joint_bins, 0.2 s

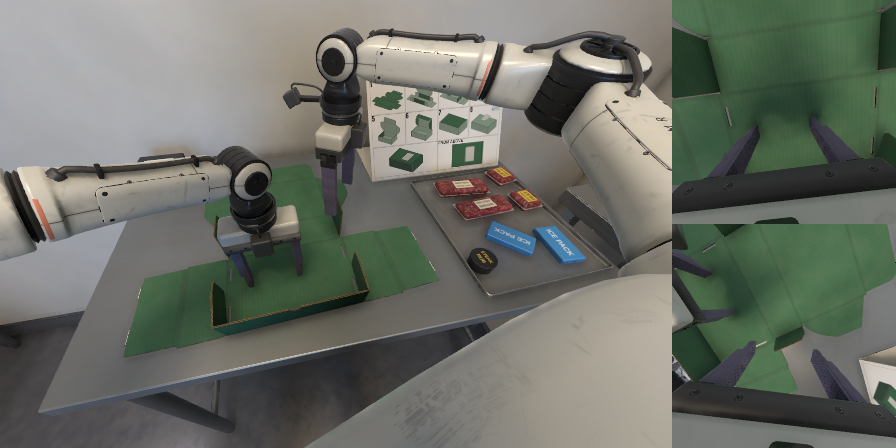R joints 97 41 -96 82 97 -90 -2, 527 -243 120, -2 1 -100, 69 -72 -2, 101. L joints 95 -3 -111 71 102 -71 60, 466 -58 15, 0 0 -100, -20 -98 0, 90. Torso joints 373. Base. Head -27 47. Camera 138 -36 492, 61 -31 -73, -46 -89 0

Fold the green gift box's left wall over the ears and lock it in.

126 126 127 122 131 127 73 246 128 128 128 128 128 128 128 180 128 128 128 128 128 128
